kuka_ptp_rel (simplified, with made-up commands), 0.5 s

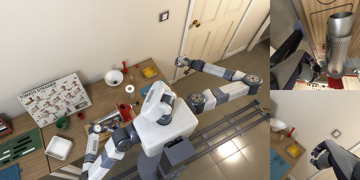R joints 80 101 -96 126 48 -21 40, 476 -397 1124, 37 8 -93, 91 19 38, 8, tips 15 35 125, 23 59 125, 6 59 125, -10 40 66, -22 39 60. L joints -25 52 -2 122 91 -65 137, 329 193 970, 36 -92 -15, 41 1 91, 12, tips 15 -26 124, 15 -61 125, 6 -43 73, -10 -40 65, -21 -40 58. Torso joints 840. Base. Camera -215 212 2270, 48 -16 -86, -43 -90 -7

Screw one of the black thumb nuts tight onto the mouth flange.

R: PTP_REL {A1 0.00, A2 0.08, A3 0.01, A4 0.06, A5 0.02, A6 0.03, A7 -0.03}
R: GRIP(8.7)
L: PTP_REL {A1 -3.16, A2 -1.45, A3 1.96, A4 0.80, A5 -1.62, A6 3.37, A7 -5.22}
L: GRIP(0.0)
L: SET_thumb({thumb_x 1.8, thumb_y -12.1, thumb_z -6.7})
L: SET_index({index_x 2.9, index_y 12.5, index_z -6.9})
L: SET_middle({middle_x 0.2, middle_y -0.4, middle_z -4.7})
L: SET_ring({ring_x 0.1, ring_y 0.1, ring_z -4.9})
L: SET_little({little_x 0.2, little_y -0.9, little_z -3.5})
